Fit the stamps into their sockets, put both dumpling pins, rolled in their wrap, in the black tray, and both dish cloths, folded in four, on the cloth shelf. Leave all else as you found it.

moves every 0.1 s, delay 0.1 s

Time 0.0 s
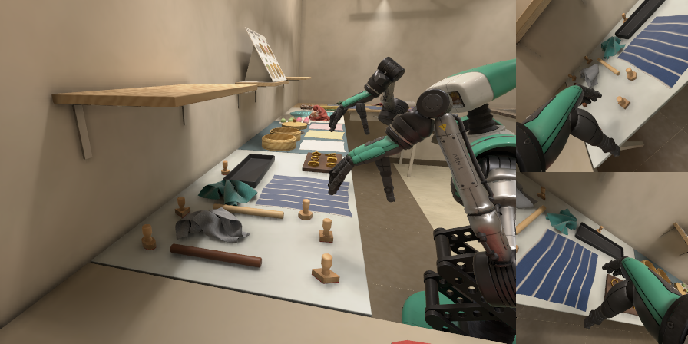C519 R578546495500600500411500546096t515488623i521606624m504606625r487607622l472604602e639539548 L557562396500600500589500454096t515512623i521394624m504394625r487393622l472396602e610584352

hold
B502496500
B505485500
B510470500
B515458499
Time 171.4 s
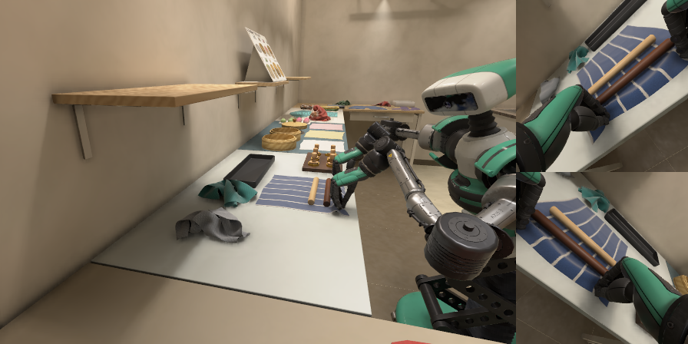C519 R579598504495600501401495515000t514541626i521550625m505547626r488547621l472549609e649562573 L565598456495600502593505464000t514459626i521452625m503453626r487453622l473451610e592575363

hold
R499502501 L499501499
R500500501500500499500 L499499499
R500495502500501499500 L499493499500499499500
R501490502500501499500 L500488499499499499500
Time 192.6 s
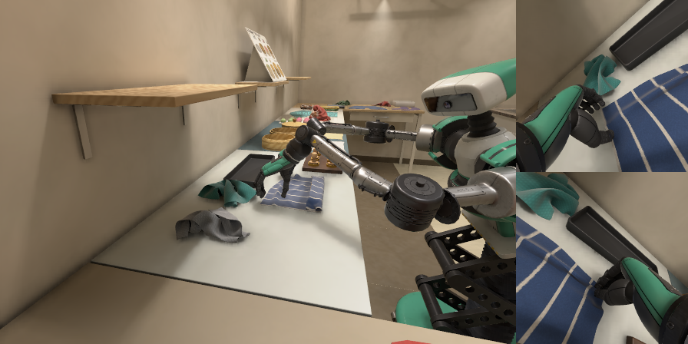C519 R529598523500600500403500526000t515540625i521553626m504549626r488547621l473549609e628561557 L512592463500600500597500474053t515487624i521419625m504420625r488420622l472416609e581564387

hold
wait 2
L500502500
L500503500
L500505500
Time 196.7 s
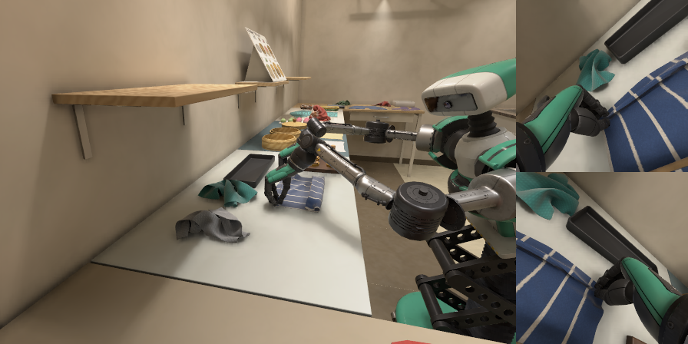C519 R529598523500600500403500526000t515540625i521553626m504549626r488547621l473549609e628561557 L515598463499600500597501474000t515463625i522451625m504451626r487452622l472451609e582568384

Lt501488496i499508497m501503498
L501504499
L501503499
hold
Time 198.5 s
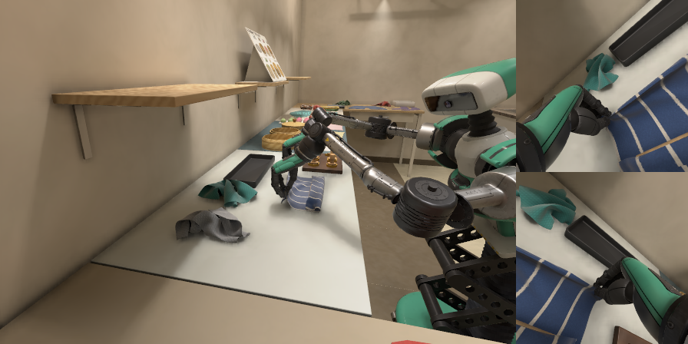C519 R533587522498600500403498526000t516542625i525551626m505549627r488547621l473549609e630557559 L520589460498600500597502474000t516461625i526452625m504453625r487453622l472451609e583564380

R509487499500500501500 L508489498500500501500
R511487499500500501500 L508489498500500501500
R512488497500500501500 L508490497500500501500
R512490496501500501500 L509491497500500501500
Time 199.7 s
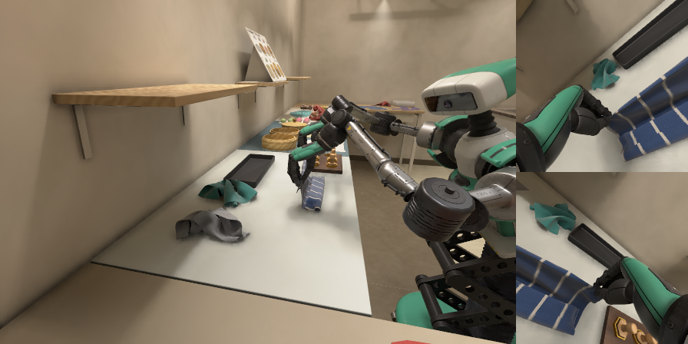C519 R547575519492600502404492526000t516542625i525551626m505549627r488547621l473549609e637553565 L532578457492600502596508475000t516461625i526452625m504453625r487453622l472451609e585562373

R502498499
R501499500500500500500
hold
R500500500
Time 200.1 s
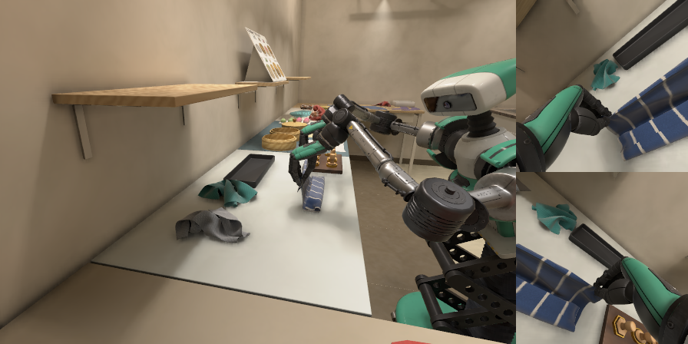C519 R548574519492600502404492525000t516542625i525551626m505549627r488547621l473549609e637553566 L532578457491600502596509475000t516461625i526452625m504453625r487453622l472451609e585562373

hold
L501500500
hold
R502499499 L502499499
R505499499 L503499499
R508498498500500501500 L505499498
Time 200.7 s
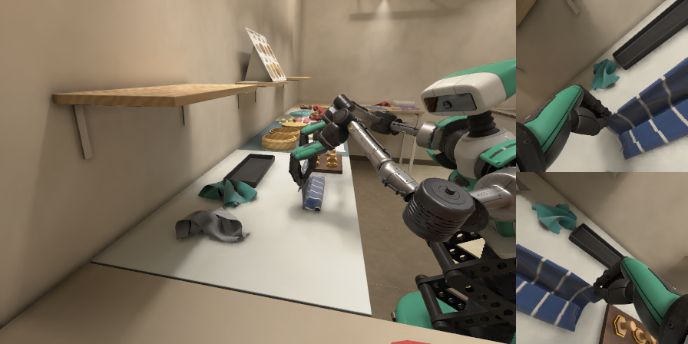C519 R548574518492600502404492525000t516542625i525551626m505549627r488547621l473549609e637553566 L533578457492600502596509475000t516461625i526452625m504453625r487453622l472451609e585562373

R511498497 L508499498e502497495
R514498496 L510499497
R516497496 L512498497
R517497496500500500500 L513498497500500501500
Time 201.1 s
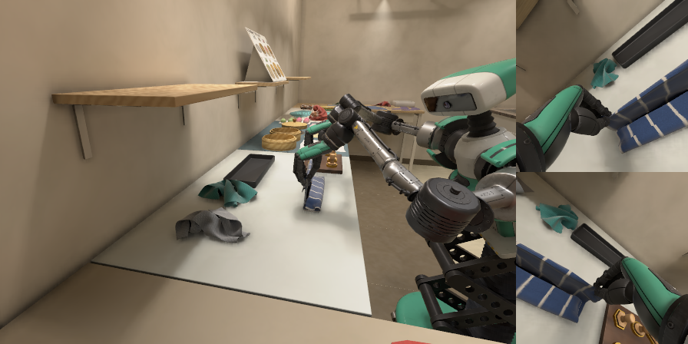C519 R553573517491600502404491525000t516542625i525551626m505549627r488547621l473549609e640553567 L536578456491600502596509475000t516461625i526452625m504453625r487453622l472451609e586561371

R517498495500500501500 L513498497
R517500495 L513499497
R516502495 L512501496501501501500
R515505495501500501500 L512504496
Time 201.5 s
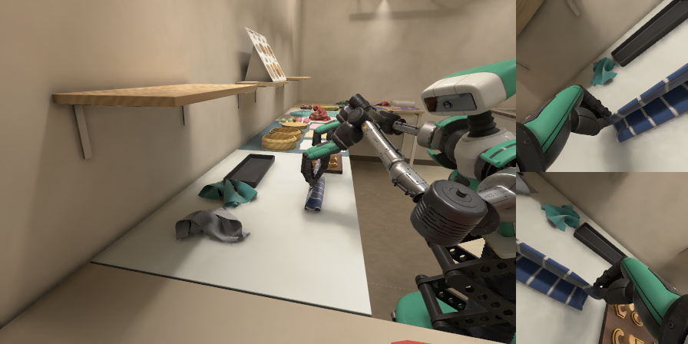C519 R561573515490599502404490526000t516542625i525551626m505549627r488547621l473549609e643553569 L542577455490599502596510475000t516461625i526452625m504453625r487453622l472451609e587561369

R514507495 L512506496500500501500
R514508496500500501500 L512506497
R514508497500500501500e509501505 L512506497500500501500
R514509497500500501500e510499505 L512507498
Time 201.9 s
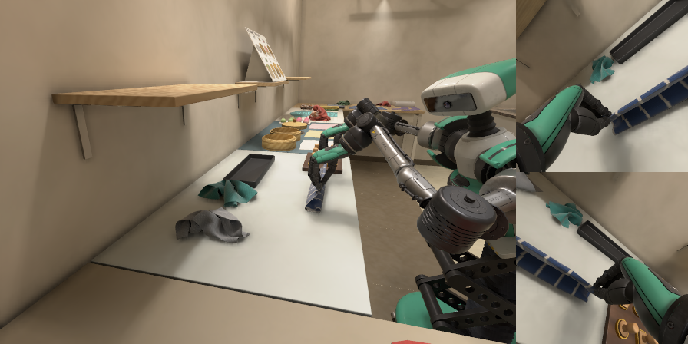C519 R567576513488599503404488526000t516542625i525551626m505549627r488547621l473549609e646554571 L547580453488599503596512475000t516461625i526452625m504453625r487453622l472451609e589563365

R514510497500500501500e509501504 L511508498501500501500
R512512497500500501500 L509508498
R510513497501500501500 L508509498500500501500
R509513498501500501500 L507509498500500502500
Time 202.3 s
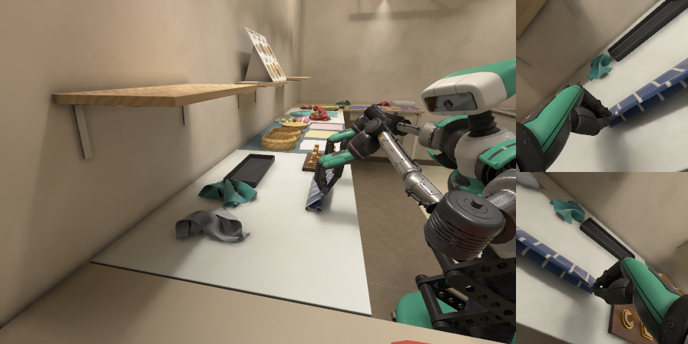C519 R572581512486599504404486526000t516542625i525551626m505549627r488547621l473549609e650555573 L551583453486599504596514475000t516461625i526452625m504453625r487453622l472451609e590564363

R509512498 L507509497
R508512498500499501500 L507509497500500501500
R507512498 L507509499500500501500
R506512498500500501500 L505509499
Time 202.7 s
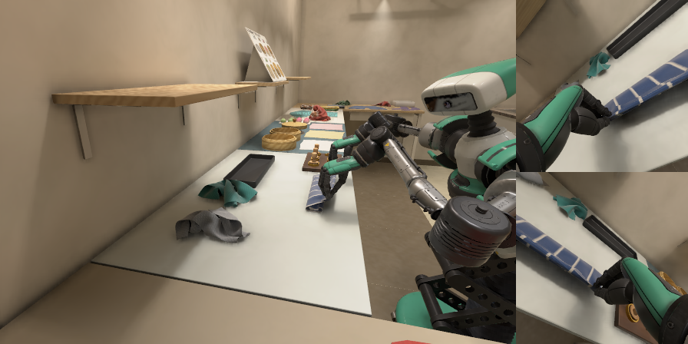C519 R576587511484599504404484525000t516542625i525551626m505549627r488547621l473549609e652557575 L554588452484599504595516475000t516461625i526452625m504453625r487453622l472451609e592566360

R504511499 L504509499
R502510500 L503509499
R502510500 L502508499
R502508501 L502506500
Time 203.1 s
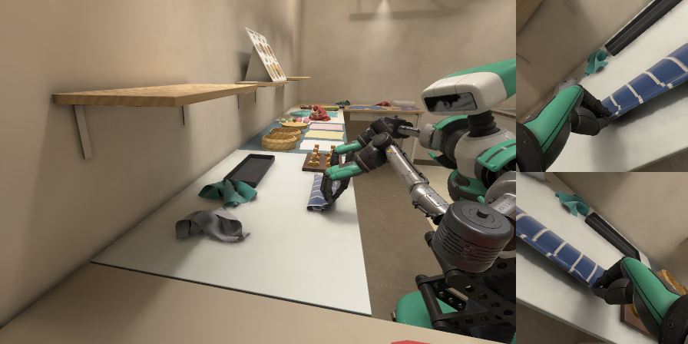C519 R577592511484599504405483525000t516542625i525551626m505549627r488547621l473549609e654559575 L556592451484599504595517475000t516461625i526452625m504453625r487453622l472451609e593567359

R501506501 L502504500
R501504500 L501503500
Le500497499
hold
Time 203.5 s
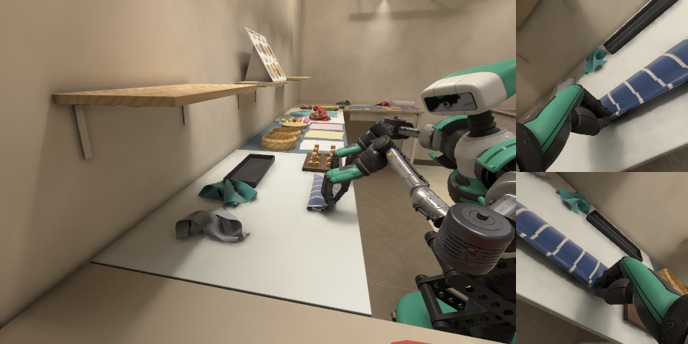C519 R578594511484599504405483525000t516542625i525551626m505549627r488547621l473549609e655561575 L556594451484599504595517475000t516461625i526452625m504453625r487453622l472451609e593568359

hold
L501500499
hold
R501500500
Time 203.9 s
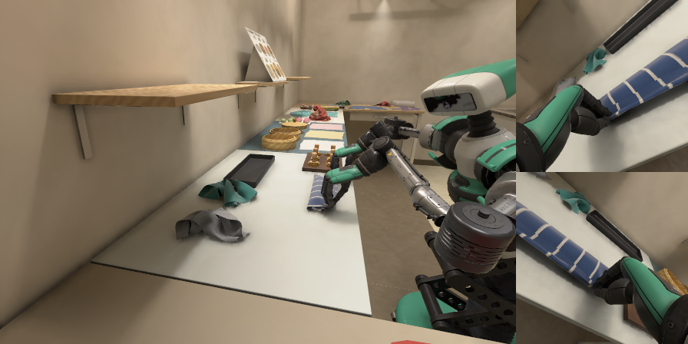C519 R578594511484599504405483525000t516542625i525551626m505549627r488547621l473549609e654561575 L556594451484599504595517475000t516461625i526452625m504453625r487453622l472451609e593567359

hold
R502500500 L501500499
R503500499500500499500 L503500499
R503501498500500498500 L504501499500500499500
R504501498499500497500 L504501499500500498500
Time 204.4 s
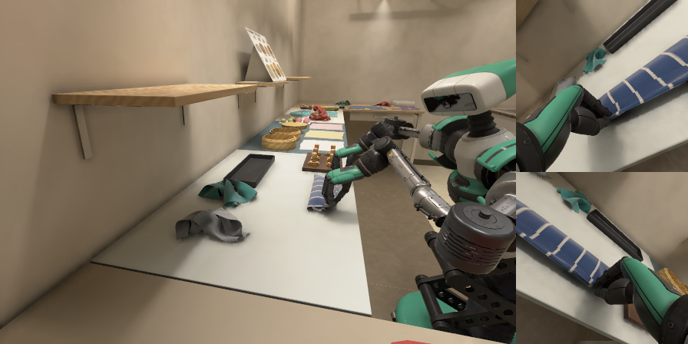C519 R578594511485599504404484525000t516542625i525551626m505549627r488547621l473549609e655561576 L557594451484599504595516475000t516461625i526452625m504453625r487453622l472451609e593568358

R505502498499500497500 L505501499499500497500
R505502499499500497500 L506501499499500497500
R504502498499500497500 L506501498499500498500
R504501498499500497500 L506502498499500498500
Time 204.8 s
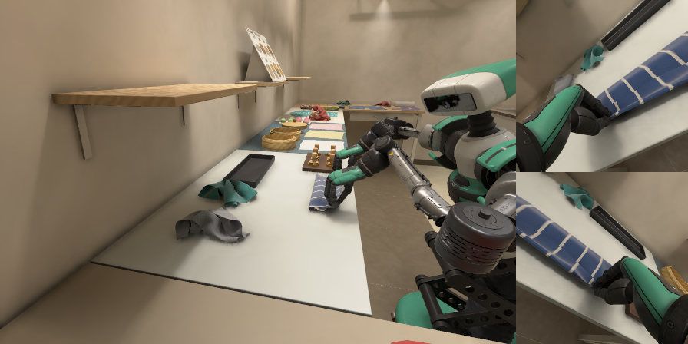C519 R581595510489599503404489525000t516542625i525551626m505549627r488547621l473549609e654561575 L559595451488599503596512475000t516461625i526452625m504453625r487453622l472451609e593568359

R505501499500500497500 L506502498500500498500
R504502500500500498500 L505502498500500498500
R503502499 L503501498499500498500
R502501499499500499500
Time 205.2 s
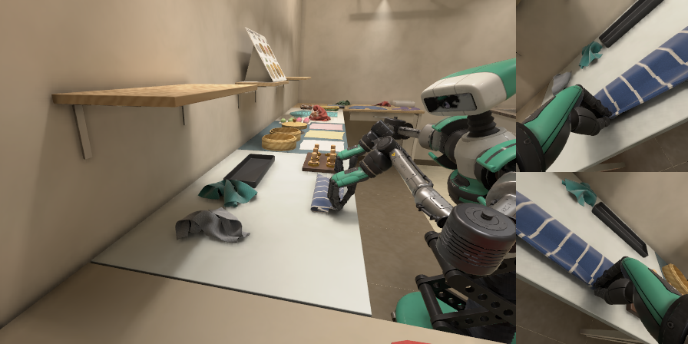C519 R582596509493600502404492525000t516542625i525551626m505549627r488547621l473549609e654561575 L562596450491600502596509475000t516461625i526452625m504453625r487453622l472451609e594568358

R501500500 L501500500
R501500501500500499500
hold
hold
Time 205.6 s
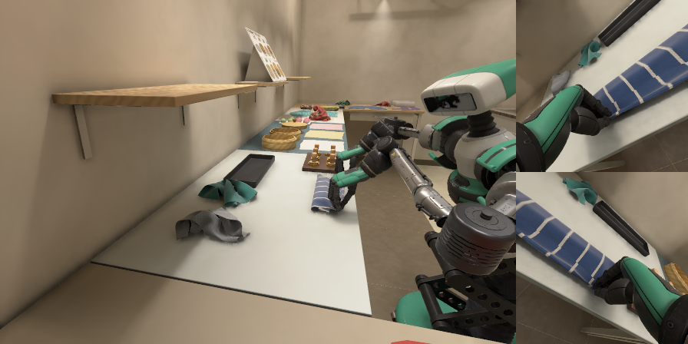C519 R583596509494600502403494525000t516542625i525551626m505549627r488547621l473549609e654561575 L562596450492600502596509475000t516461625i526452625m504453625r487453622l472451609e594568358

hold
Rt501519492i496491496m500495497r499503501l499503501 Lt501481492i494508496m500501498r500497500l499497500
Rt500502497i497502499m499508499r500508500l498512501 Lt500497497i495495500m500490500r500492500l498489501
Rt499486499i497514499m499516499r500517500l499520501 Lt499512500i496482501m500480501r500483501l499483501
Rt499481500i499518500m500520499r500519500l500517500 Lt501516500i499479500r500480501l500481500
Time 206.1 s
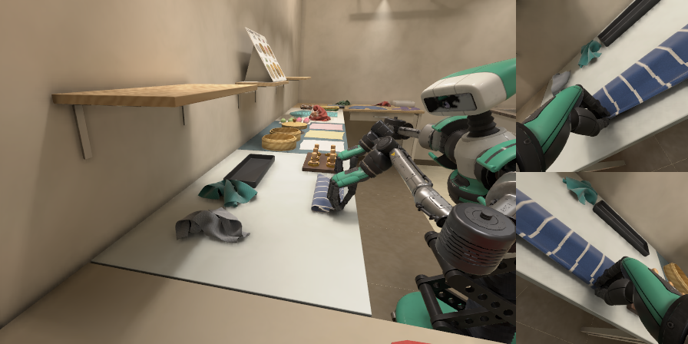C519 R583596509494600502403494525000t516542624i523554626m504552625r487552622l471555610e654561575 L562596450492600502596509475000t514462624i522450625m504448624r487448622l471445610e594568358

Rt499480501i498517500r500514500l501509499 Lt501516501i499480499m500485501r500486500l502487499
Rt500491500i499508500r500508500l501506499 Lt500508500i500490499m500493500r500492499
Rm500502500 Lt500502500i500498500l501497499
Rr500502500 Li500501500
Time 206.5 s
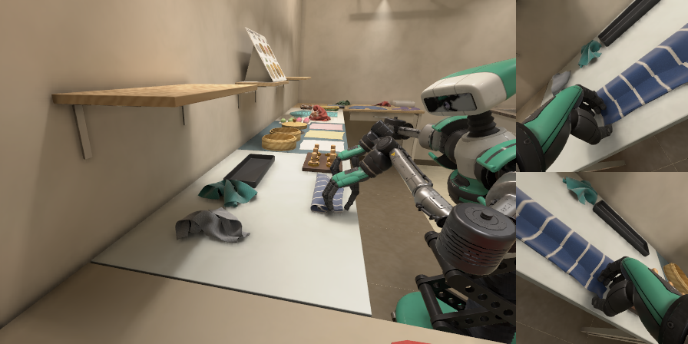C519 R583596509494600502403494525032t515523624i521571625m504570625r487569622l472570609e654561575 L562596449492600502596509475032t515477624i521429625m504430625r487431622l472429609e594568358

Rl500502500 Ll500499500
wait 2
R500498500t500495500i500504500m500505500r500505500l500505500 L500498499
R500496499t500490500i500510500m500510500r500510500l500509500 L500495499500500499500
R499492498t500485500i500515500m500515500r500513500l500515500e497493499 L500491498
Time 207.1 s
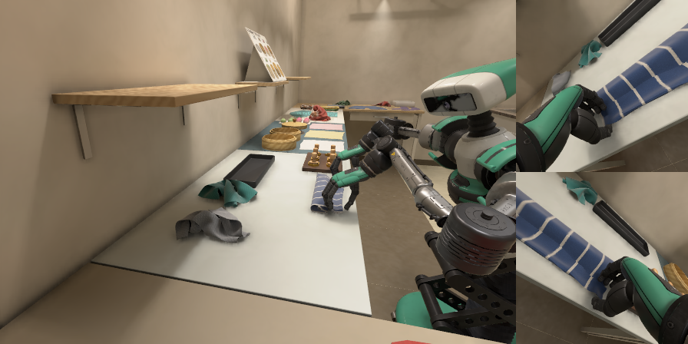C519 R583596510494600502403494525036t515521624i521572625m504573625r487573622l472575610e654561575 L562595449492600502596508475032t515477624i521430625m504430625r487430621l472427609e594568358

R498488498r500512500 L499488497500500499500
R497484496500500499500r500507500 L498484494500500498500
R494483493 L496481490499500498500
R488488487500500498500 L490481483499500498500
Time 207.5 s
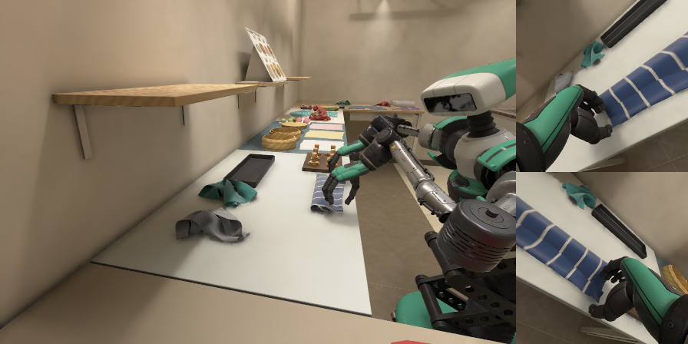C519 R582591508495600501403495525062t515508624i521586625m504586625r487586622l472589609e652558575 L561590447494600502597506475032t515477624i521430625m504430625r487430621l472427609e594566357

R481494481 L485483476500500498500
R476498477499500499500 L481484472500500498500e515491481
R474500476499500499500 L480485470
R473500476500500499500 L481485472500500499500
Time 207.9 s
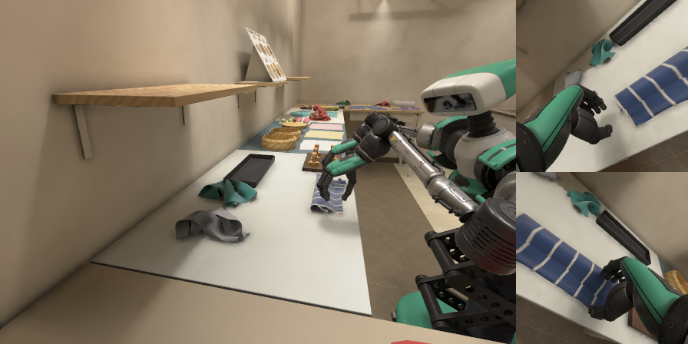C519 R573588499497600501403497525063t515508624i521586625m504586625r487586622l472589609e641557568 L555582437497600501597503475032t515477624i521430625m504430625r487430621l472427609e598563352

R473500476500500499500 L481486473499500498500
R474499477499500499500e476495477 L481486472
R476500478499500499500 L482486471500500499500
R480504481 L485488475500500499500
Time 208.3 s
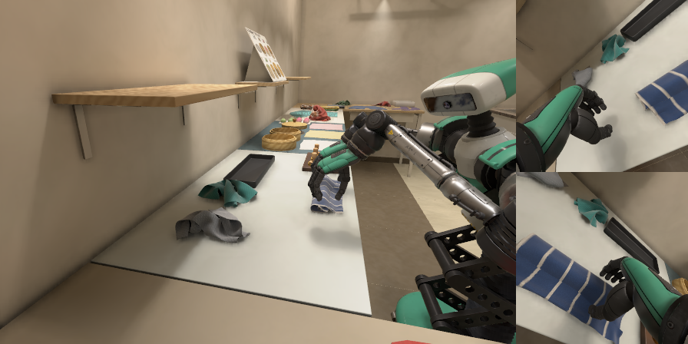C519 R561588489500600500403500525063t515508624i521586625m504586625r487586622l472589609e628556558 L546576424499600500597501474032t515477624i521430625m504430625r487430621l472427609e603560346

R484509486500500500500 L488492482
R491513493 L493495491
R497515498
R500514500
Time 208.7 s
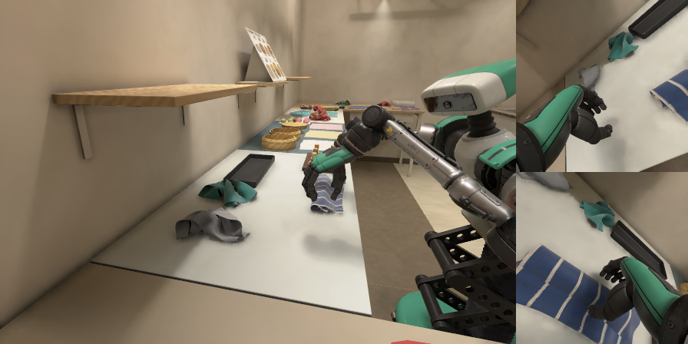C519 R556593484501600500403501525063t515508624i521586625m504586625r487586622l472589609e623557551 L542573418500600500597500474032t515477624i521430625m504430625r487430621l472427609e606560344

R501510500
R500507500
R500504500
R500503500
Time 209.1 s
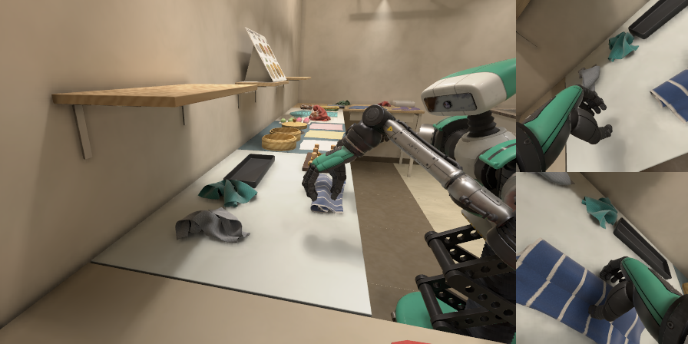C519 R556597484501600500403501525063t515508624i521586625m504586625r487586622l472589609e623559551 L542573418500600500597500475032t515477624i521430625m504430625r487430621l472427609e606560344

hold
R501500500
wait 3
Rt500507500i500494500m500495500r500495500l500497500
Ri500489500m500489500r500489500l500491500
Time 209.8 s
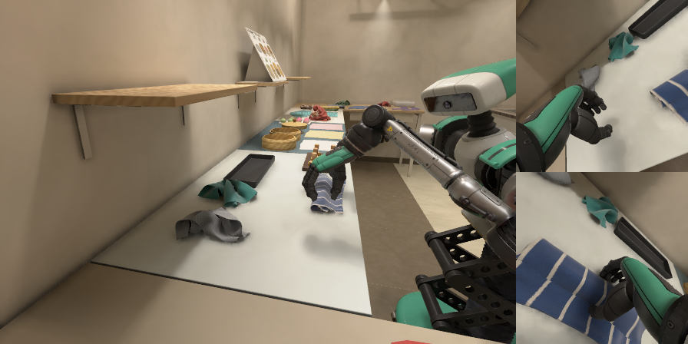C519 R556598484501600500403501525063t515508624i521586625m504586625r487586622l472589609e623560551 L542573418500600500597500475032t515477624i521430625m504430625r487430621l472427609e606560344

Rl500490499
Rt500504500i500495500m500495500r500495500l500496499
Rt500504500i500498500m500498500r500498500l500497500
hold
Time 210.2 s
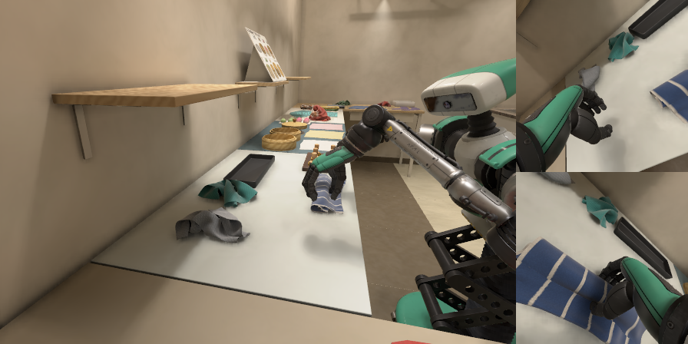C519 R556598484501600500403501525047t515514624i521576625m504576625r487576622l472579609e623560551 L542573418500600500597500475032t515477624i521430625m504430625r487430621l472427609e606560344

Rt500504500
Rt500503500i500498500r500495500l500495500
R500500500t500508499i500495499m500497499r500494500l500495500
Rt500513499i500493499m500496499
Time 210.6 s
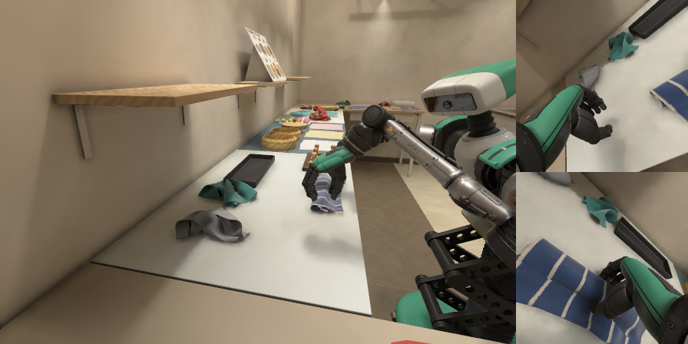C519 R556598484501600500403501525046t515515624i521576626m504576625r487575622l472575609e623560551 L542573418500600500597500475032t515477624i521430625m504430625r487430621l472427609e606560344

Ri500493499l500498500
Rr501497499
Rl500499500
Ri500493499
Rm500496499
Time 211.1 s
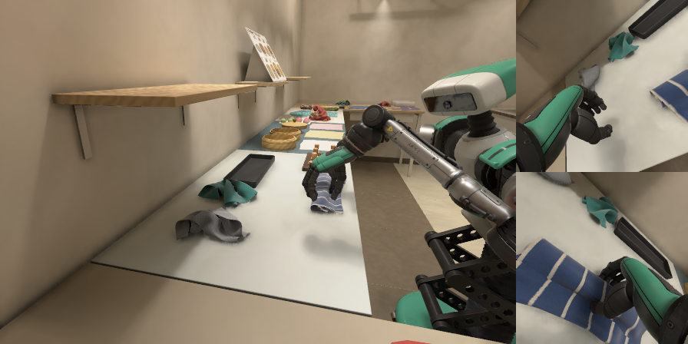C519 R556598484501600500403501525045t515514625i521575625m504575625r488574622l472571609e623560551 L542573418500600500597500475032t515477624i521430625m504430625r487430621l472427609e606560344

Rr500498499
R500499500
R500498500
R500496500t500514498r500499500
R500495500l500499500
R500493500
